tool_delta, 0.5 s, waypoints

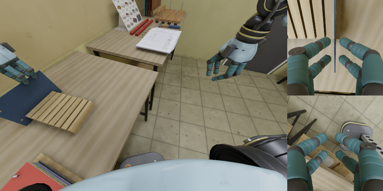R 290 256 287, 0 100 0, 34 0 -94, 12, tips 18 -21 131, 19 8 131, -19 8 131, -19 -21 131. L -495 280 301, 0 100 0, -96 0 28, 14, tips 18 15 131, 19 -15 131, -19 -15 131, -19 15 131. Base. Camera 447, 0 80 59, 100 0 0

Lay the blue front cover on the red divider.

R500500500500500500501i500500500m500500500r500500500 L500501513500500500499i500501499m500500500r500499500 B500500500
